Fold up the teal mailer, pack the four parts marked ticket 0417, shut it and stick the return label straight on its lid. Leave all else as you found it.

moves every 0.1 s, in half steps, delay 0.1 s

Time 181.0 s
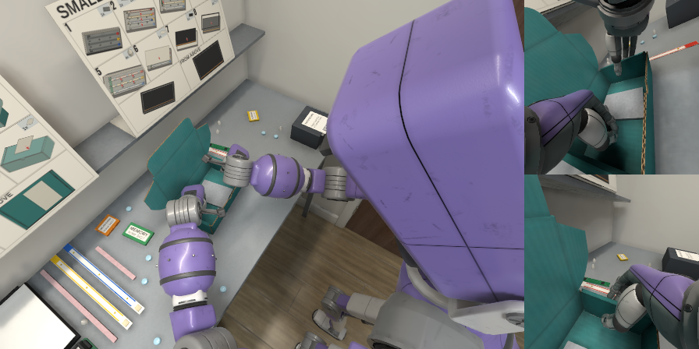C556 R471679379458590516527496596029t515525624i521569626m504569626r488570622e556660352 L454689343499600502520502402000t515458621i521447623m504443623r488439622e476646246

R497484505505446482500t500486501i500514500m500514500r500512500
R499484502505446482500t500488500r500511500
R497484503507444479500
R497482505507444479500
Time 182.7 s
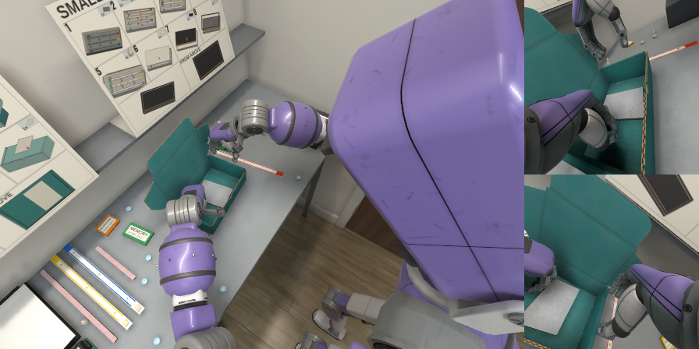C556 R471667379500600500413500549058t515510624i521583626m504583625r487584622e564641373 L454689343499600502520502402000t515458621i521447623m504443623r488439622e476646246

R499518502
R499536502
R499540502
R499534502
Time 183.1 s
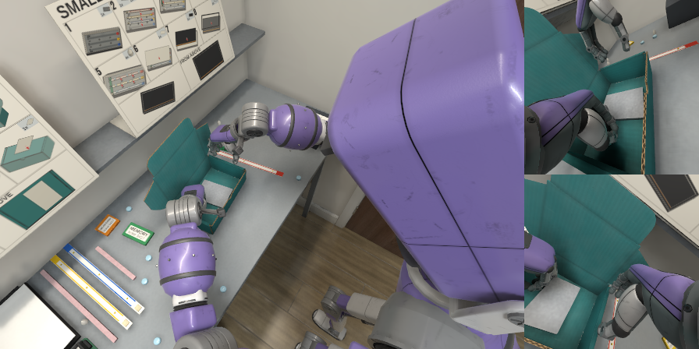C556 R471671379500600500413500549058t515510624i521583626m504583625r487584622e565643372 L454689343499600502520502402000t515458621i521447623m504443623r488439622e476646246

R499530502
R501534502
R501534502
R501534504
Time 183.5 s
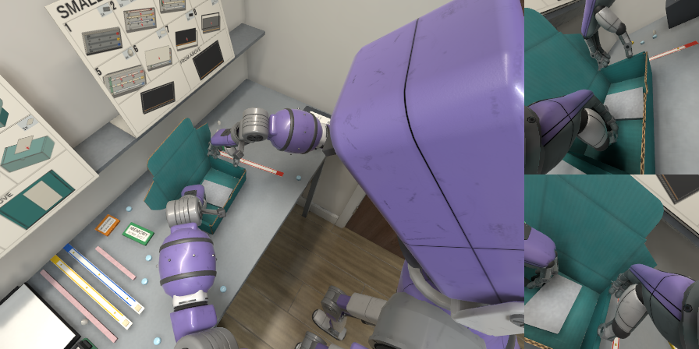C556 R471673379498600500413499549059t515509624i521582625m504583625r487584622e565644372 L454689343499600502520502402000t515458621i521447623m504443624r488439622e476646246

Rt501502501i500502500
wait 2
R504490501505500503500t501508501i500495500m500494500r500494500
R506446498507498510500t500512500m500489500r500489500e518486518
R503406495509496518500i500491500m500495500
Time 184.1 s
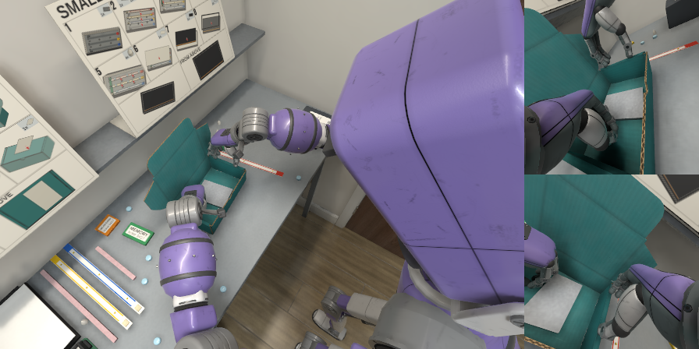C556 R471671379498600501413498549052t515513625i521581625m504580626r487581622e567643373 L454689343499600502520502402000t515458621i521447623m504443623r488439622e476646246

R504396486509496516500t500504500i500495500m500495500r500495500
R502398479509496516500t500502500i500495500m500498500r500498500
R495400476506496515500t501508498i500496499m500495499
R475410478506496515500t500501500i500498500m500498500
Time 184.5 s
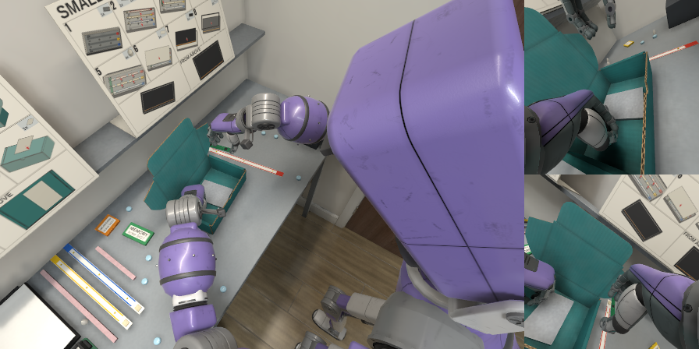C556 R472649375485599508413483546038t515520624i521573625m504573625r488573622e566638376 L454689343499600502520502402000t515458621i521447623m504443624r488439622e476646246

R452416478506496515500t500506499i500496499m500497499
R438426480508496514500t500497501i500501501m500501500
R429432483508496514500
R423460493506496515500e449476483
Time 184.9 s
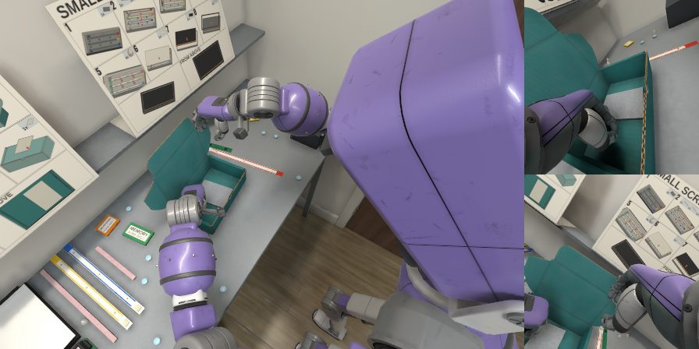C556 R462630371474596513414471542032t515524624i521571625m504571625r488573622e554631374 L454689343499600502520502402000t515458621i521447623m504443624r488439622e476646246

R422488504506496515500e462488482
R445516510505498509500e481504485
R471532508
R484542509501500502500
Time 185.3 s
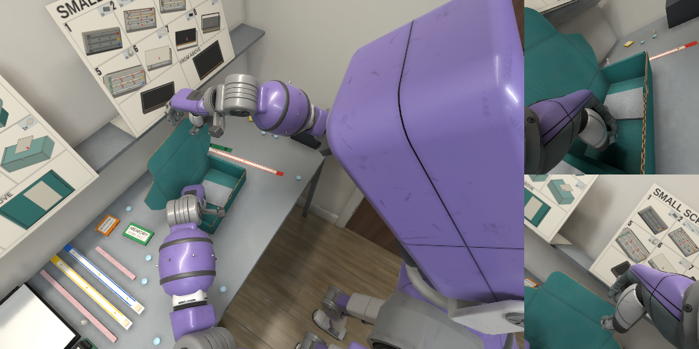C556 R448628371467593516416463539036t515522624i521573626m504572625r488573622e549631371 L454689343499600502520502402000t515458621i521447623m504443624r488439622e476646246

R488540508
R491526505
hold
hold
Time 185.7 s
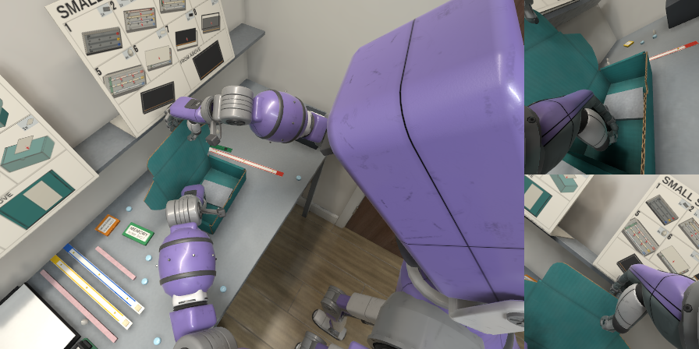C556 R447634372466593516416462539036t515522624i521573626m504572625r488573622e549633370 L454689343499600502520502402000t515458621i521447623m504443624r488439622e476646246

R497504503
Rt500503500i500496500m500498500r500497500
Rt500505500i500494500m500496500r500495500
Ri500494500m500496500r500495500
Rt500504500i500494499m500496500r500495500
Rt500504500i500494499m500496500r500495500
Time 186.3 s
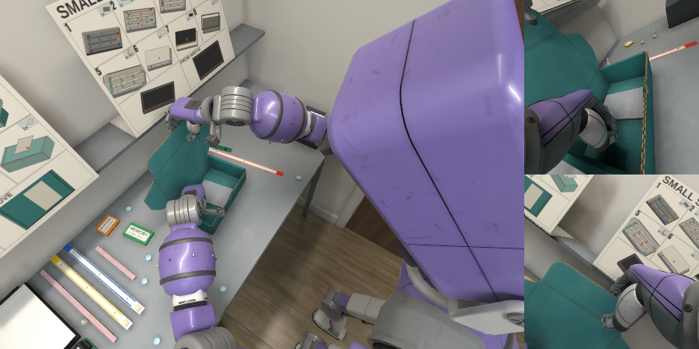C556 R447634372466593516416462539027t515526624i521567626m504569625r488568622e549633370 L454689343499600502520502402000t515458621i521447623m504443624r488439622e476646246

Ri500494500m500496500r500495500
Rt500504500m500496500r500495500
Rt499504500i500496500m500496500r500495500
Rt499504500i500494500m500496500r500495500
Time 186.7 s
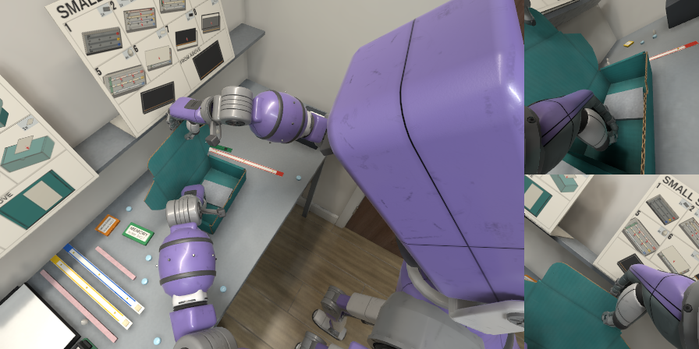C556 R447634372466593516416462539017t516530624i521561626m504564625r488562622e549633370 L454689343499600502520502402000t515458621i521447623m504443624r488439622e476646246

Rt500504500m500496500r500495500
Rt500504500i500495500m500496500r500495500
Rt500504500i500494500m500496500r500495500
Rt500504500m500495500r500494500
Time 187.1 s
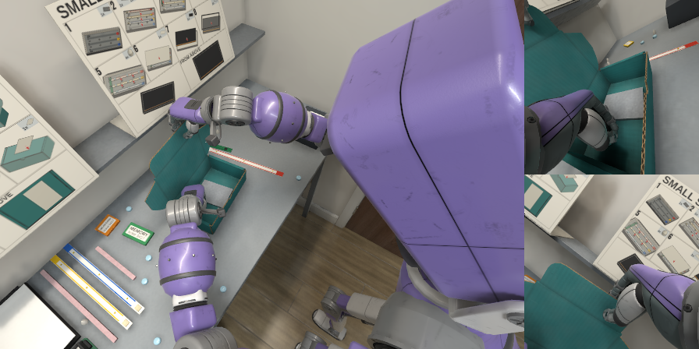C556 R447634372466593516416462539007t515535624i521555626m504559625r487557622e549633370 L454689343499600502520502402000t515458621i521447623m504443624r488439622e476646246

Rt500505500m500495500
Rt500500499i500498499m500495500
Rt500500499m500495500r500499499
Rt501509497i500493497m500499499r500497499
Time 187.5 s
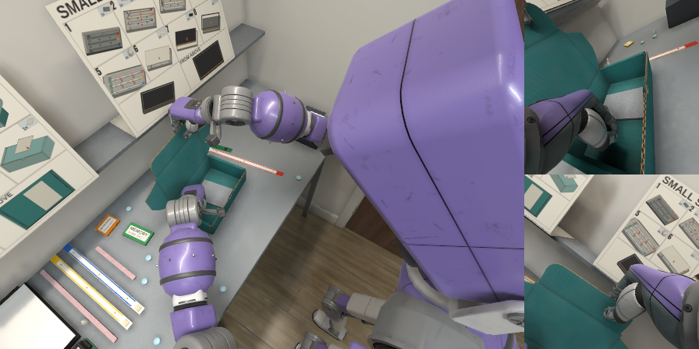C556 R447634372466593516416462539003t515535625i521553626m504553625r487553622e549633370 L454689343499600502520502402000t515458621i521447623m504443624r488439622e476646246

Rt502521493i499488496m500498498r501496498
Rt504531487i498483493m501495496
R501504502501500502500t504532485i498482492m501493496r501494498
R513508496506494515500t504531486r501495498
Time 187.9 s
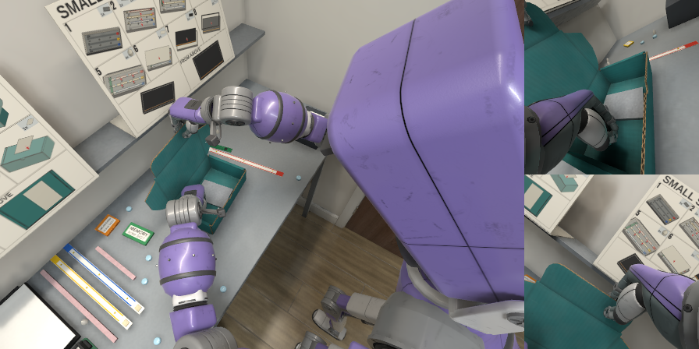C556 R447634372466593516416462539000t515538624i522551626m504552624r488552622e549633370 L454689343499600502520502402000t515458621i521447623m504443624r488439622e476646246

R526514490512486528500m500494497
R534526488514490535500i499482492r501494497
R533538491512496536500i499481491r501495498
R523550493512500536500
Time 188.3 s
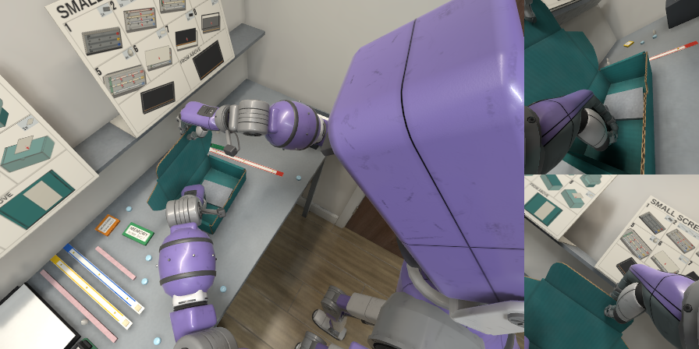C556 R452635369446582521424443529000t515540624i520552626m504552624r488552622e564644371 L454689343499600502520502402000t515458621i521447623m504443624r488439622e476646246

R513560496512500534500
R506570498512500534500
R500576500511500532500
R496574501511500532500
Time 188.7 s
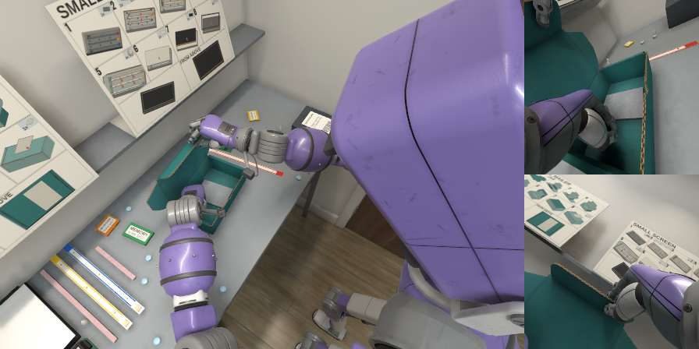C556 R455641368426561528443421522000t516541624i524554627m504554625r488553622e575659362 L454689343499600502520502402000t515458621i521447623m504443624r488439622e476646246

R494580502509500531500
R492578502508500527500
R490576503505500517500
R490572503499500504500i495474489r501492496
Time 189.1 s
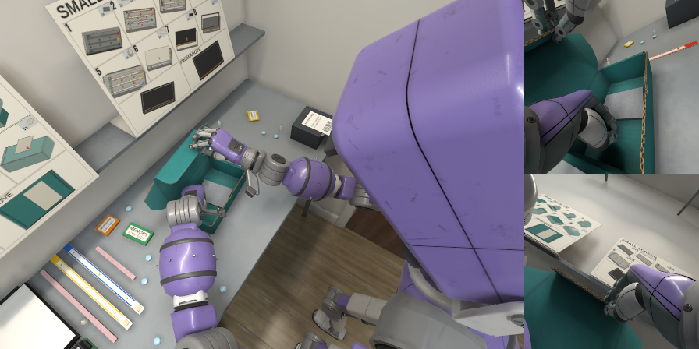C556 R455647368413535533467406511003t516541623i524559628m504560626r488557624e575675335 L454689343499600502520502402000t515458621i521447623m504443624r488439622e476646246

hold
hold
hold
R490544503490500488500
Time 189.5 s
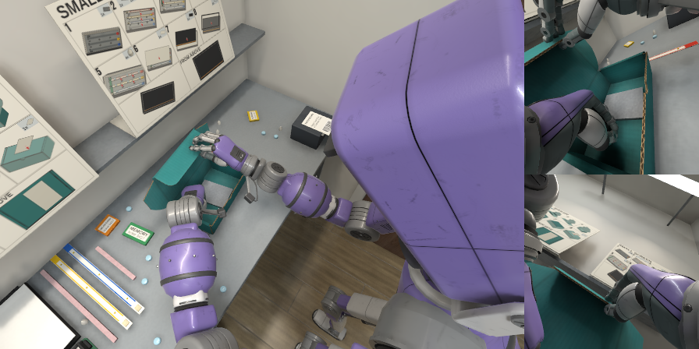C556 R455649368411530534471405509006t516542623i522562629m503564628r487561625e572677328 L454689343499600502520502402000t515458621i521447623m504443624r488439622e476646246

R491542505t502520490i498476492m501487495r501492497
R495526504490504488500t501507497i499492498m500495498r500497499e518494543
R499508502490508486500t500499500i499500500m500501500r500501500e524488562
R501492504490508488500t500498500i499500500r500501500e521484567
